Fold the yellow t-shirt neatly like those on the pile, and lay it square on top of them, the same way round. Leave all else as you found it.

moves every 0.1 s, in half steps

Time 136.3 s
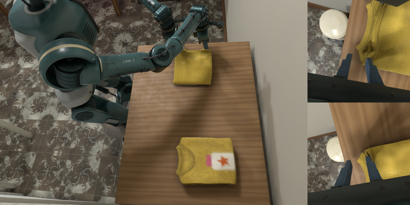C563 R534723435520598500492502400036e481662373 L499723438527596496491498400036e435659495

R500478494494500500500 L500478494495500503500
R498484487489502501503 L499484489491502501503
R497488482487502500500 L501488484489502501500
R498492480487500500500 L500490479489502501500
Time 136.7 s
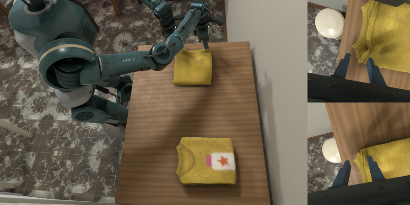C563 R534720432519598493491495401039e482660374 L499720435526596490490492401040e435659496

R498494480489500501500 L500494479491500501500
R497496482492502500500 L499496483493500502500
L499498489
R499500497498500499505 L499498496500502500505
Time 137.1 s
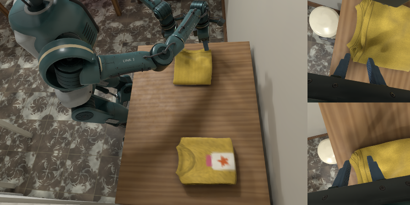C563 R534719429519598489491490401039e482660373 L499719432526596486490488401040e435659495

R500500500
hold
L500500500499500502497
hold
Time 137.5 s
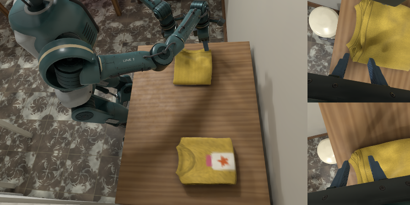C563 R534719429518598489491490401044e482660373 L499719432525596486490488401042e435659495

R500500500
hold
R500500500498500499503
hold
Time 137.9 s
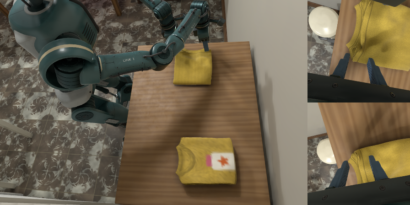C563 R534719429518598488491489401047e482660373 L499719432525596486490488401042e435659495

R500500500501500498494
hold
hold
hold
R499500497 L501500496 B501501500
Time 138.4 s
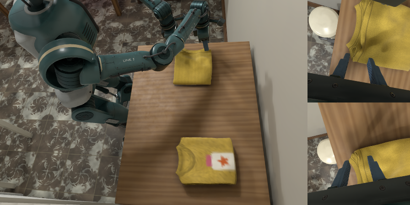C563 R534719429518598488490490401041e482660373 L499719432525596486490488401042e435659495

R499500491 L500500492 B502503500
R500500487 L500500487 B503506500
R498502485 L498502485 B503508500
R497500482 L497500482 B504509500
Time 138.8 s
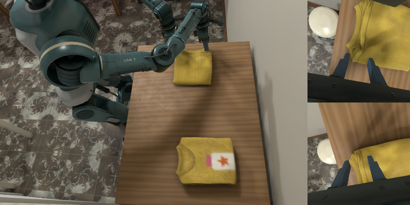C563 R534719429518598488490490401041e483661372 L499719432526596486490488401042e436660496

R497500482 L499500483 B504508500
R500500487 L500500487 B503506500
R500502492 L500500492 B502504500
R500500500500500500500 L500500500500500500500 B500500500
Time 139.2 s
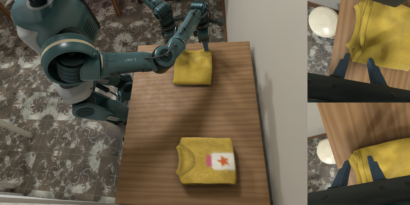C563 R534719428518598488490490401041e484662371 L499719432526596486490488401042e437660497

R499500502
hold
hold
hold
hold
hold
hold
hold
hold
R500500500500500500500
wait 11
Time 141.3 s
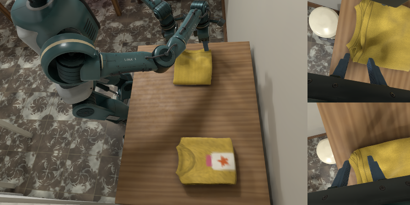C563 R534719429518598488490490401041e484662372 L499719432526596486490488401042e437660497

R499500502 L499500502 B500499501
R500500506 L500500506 B499498501
R500500506 L500500506 B500500500
hold
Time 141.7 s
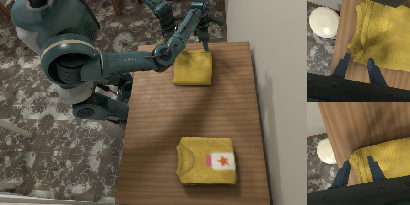C563 R534719429518598488490490401041e483661373 L499719433526596486490488401042e436660497

hold
R502502501499508502500 L500504500499500504500
R503504499499516504500 L499506497500500506504
R505506497499522504500 L500508500499502510500
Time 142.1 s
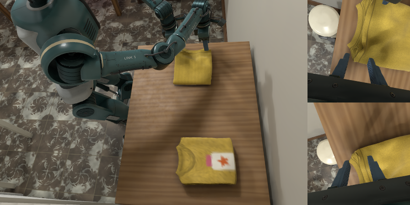C563 R534720430515598486483489402041e483661375 L499720433523596485490487401046e437660497

R505508497498528506500 L501510498498502512500
R508510496498530508500 L501512498498502514500
R507510498498530508500 L499512497500502515500
R507508498498526506500 L500510500499502510500
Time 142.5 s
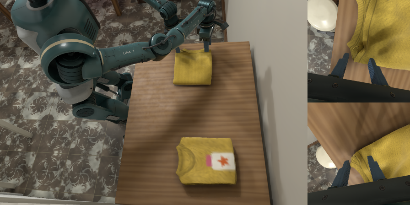C563 R536722429507598483463486408041e481658383 L499722433513598484490486402046e438661494

R503504499499520504500 L500506500500500508500
R502502501 L498504499499500504503
R502500501500504500500
R500500500 L500500500500500500495
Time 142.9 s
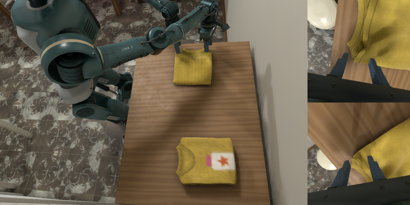C563 R536722429504598482457485411041e479655388 L499723433511598484490485402049e439661493

hold
hold
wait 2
R500506500501500498500 L500506500
R500514500501500496500 L500512500501500498500
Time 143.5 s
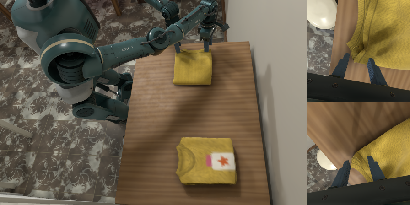C563 R536722429505598482457486411041e479656388 L499723433511598484490485402043e439661493

R501520498500498494500 L500518500499500496500
R501520498500498494500 L500518500499500496500
R501522498500500494500 L500520500499500496500
R501522498500500494500 L500520500
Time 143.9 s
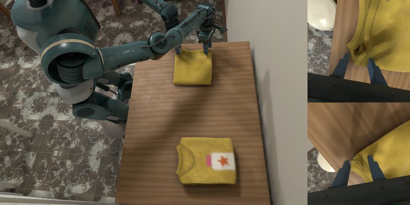C563 R536727429509598482457488411041e479659385 L499727432514598483490485402043e438663493

R501520498500500494500 L500518500501500496500
R501516498499500496500 L500514500
R500510500 L500508500499500497500
hold
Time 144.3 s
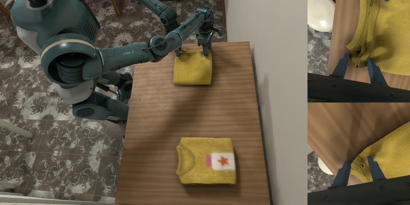C563 R536730428512598482457489411041e479661385 L499730432515597483490485402043e437664493

hold
hold
R500502500 L500504500
R500506500 L500506500
R500508500 L500510500
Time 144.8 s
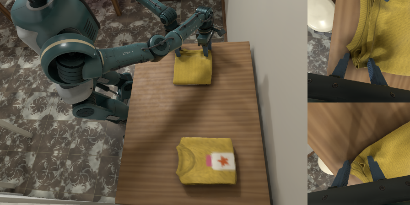C563 R536730428512598482457489411041e479661385 L499730432516597483490484402043e437665493

L500510500
R500508500 L500512500
hold
R501510498500500500495 L500510500500500500497
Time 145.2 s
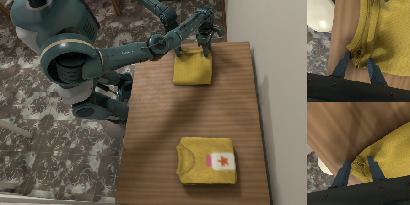C563 R536730428512598482457489411041e478661386 L499730432516597483490485402043e437665493

L501510498
R499510497500500500494 L500510494499500502495
R499510496
R499512496502500501497 L500510494499500502494
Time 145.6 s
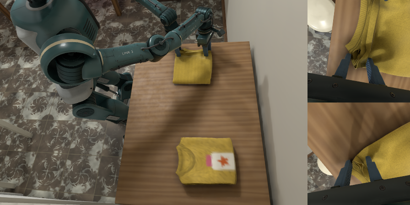C563 R536730428512597481457488411033e479661385 L499730432516597484490485402037e437665492

R499512496 L499510491
R499510496502500501495 L499510496500500500497
R498512493 L500510494
R499512496500500500496 L499510496500500500496
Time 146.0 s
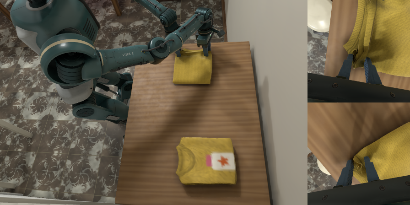C563 R535730427512598482457489410027e479662383 L499730431516597483490485402028e437665492

R497512495500500500500 L497510495
R499512496500500500495 L499512496501500503497
R498512493
R498512493502500501496 L499512496501500503495
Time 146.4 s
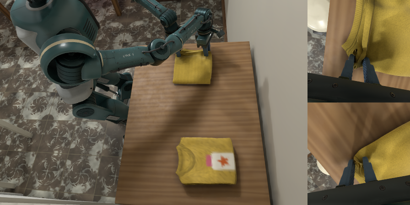C563 R535730426513597481457488410020e480663381 L499730430516597483489485402021e437665491

L497512495
R500512494500500500494 L499512497502500501496
R498512493 L499512496
R498512493500502500496 L499512496500500500495
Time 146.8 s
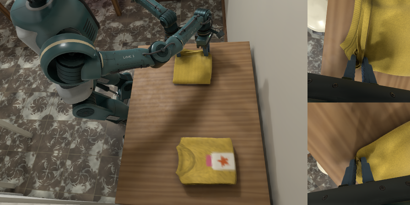C563 R535730426513597482457489410013e480664379 L499730429516597483489485402014e438665490

hold
R500514494502500501497 L499512497501500503496
R498512493 L497510495501500503500
R500512494499500502496 L499512496501500503496
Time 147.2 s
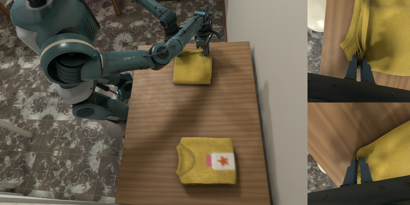C563 R534730425513598483457490410008e480665377 L499730429516597483489485402009e438665490

R500514494
L499512497
hold
R500512494 L499510497
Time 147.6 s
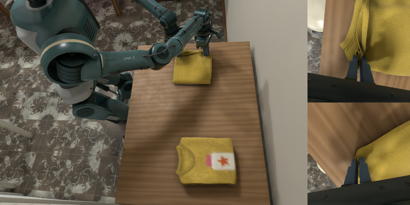C563 R534730425513598482457489410006e480665378 L499730428516597484489485402007e438665490

hold
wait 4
R501514496
hold
hold
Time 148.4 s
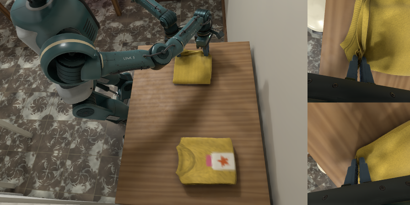C563 R534730425513598482457489410006e480665378 L499730428516597484489485402007e438665490

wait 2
R502510494 L499508497
R502504494 L499502497
R500498494500502500500 L499494497500498500500
R500490492503502499490 L499486496
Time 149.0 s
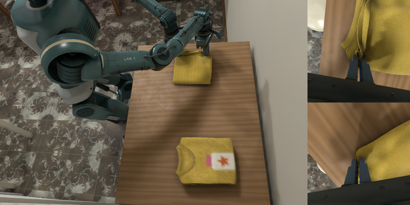C563 R534729425512598482457489411005e481665377 L499729428516597484490485402006e438665490

R500480492 L500478494502500501500
R500474492504500501500 L499472491504500501490
R499470489504500501500 L499470489504500499500
R500470485504500499500 L498470487
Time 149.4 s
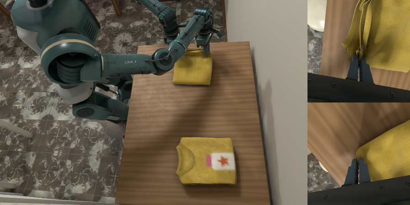C563 R534723422513598485457492410005e482665371 L499723426516598486490488401005e439663490

R500472485 L500472487503500499500
R499478489 L499478489
R497488495 L500488494502500501500
R499496497502500501500
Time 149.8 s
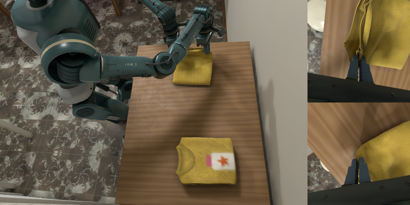C563 R534720421513598486457493410005e484665367 L498719424516598487490489401005e441661488

hold
R502502501500500500500
hold
R500500500
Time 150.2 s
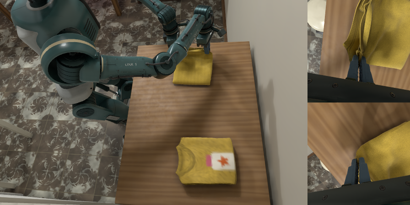C563 R534720421513598486457493410005e484665367 L499719424516598487490489401005e441661488

hold
L500500500
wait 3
R500494500 L500494500
R500486500503500499500 L499486497502498501500
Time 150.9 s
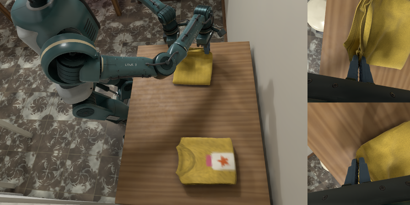C563 R534719420513598486457493410005e484665366 L499719424516598488490489401005e441660488

R501478498504500499500 L499478496504498499500
R499474496504500499500 L498474493504500499500
R501470496504500499500 L497470495506500500500
R501468496504500499500 L499468496506500500500
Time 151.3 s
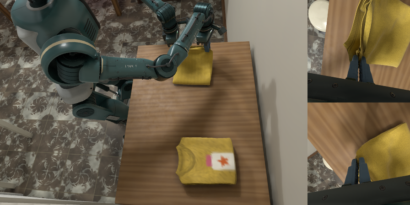C563 R534714420513598489457496410005e485664363 L498714423516598491491492401005e442658487

R501462496506500500500 L499462496507500498500
R501460496506500500500 L497460495507500498500
R501458498506500500500 L497458495507498498500e513470493
R501458498506500500500 L499460496506498500500
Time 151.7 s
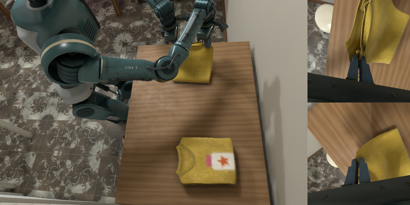C563 R534706419514599493457500410005e486662360 L498705422518598496491497400005e445653486

R499456496e511480487 L501458496
R499456496 L499458496502500501500
R499456496 L499458497
R501458496 L501458498
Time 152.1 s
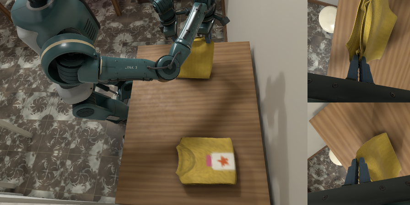C563 R534697418514599495457502410005e488658358 L498697422518598498491499400005e446648485

R501462498 L501460498
R499464497 L499464496
R498468499 L499468497
R501472498 L501472498
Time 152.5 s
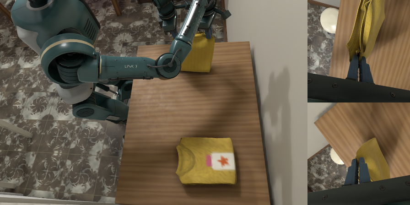C563 R534689418514599495457502410005e489655359 L498689421518598498491499400005e447645485

R500476500 L501476498
R500482500 L500482500
R500488500 L500490500
hold
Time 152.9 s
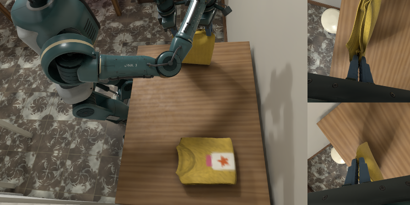C563 R534685418514599495457501410005e489653359 L498685421518598498491499400005e448643485

hold
L500500500
hold
hold
